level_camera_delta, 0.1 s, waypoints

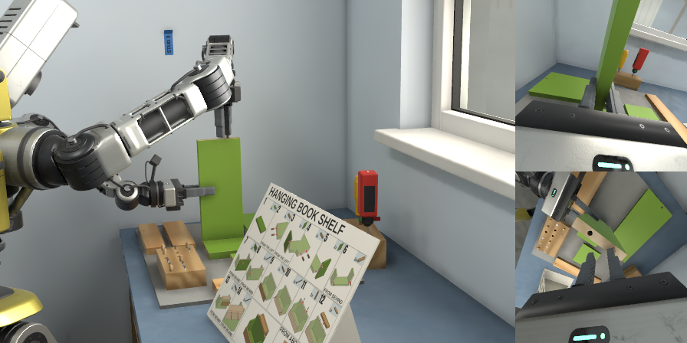R -93 301 1813, 0 100 2, 45 -2 90, 23. L -137 453 1820, 97 1 22, 22 -1 -97, 18. Base. Camera 613, -1 22 98, 100 3 0

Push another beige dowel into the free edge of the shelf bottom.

R476551447500500501499 L501502500500500501482 B500500500
